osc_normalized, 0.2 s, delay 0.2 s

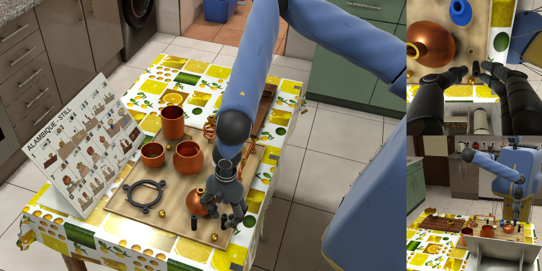R 436 238 63, 0 0 -100, -94 -35 0, 25, tips 0 -24 176, 15 23 178, -15 23 178. Base. Camera -27 792 1046, 52 -53 -67, -71 -71 0

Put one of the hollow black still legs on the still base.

[0.000, 0.000, 0.000, 0.000, 0.000, 0.000, 0.88, 0.000, 0.022, 0.000, 0.000, -0.021, 0.000, 0.000, -0.021, 0.000, 0.000, 0.000, 0.000]
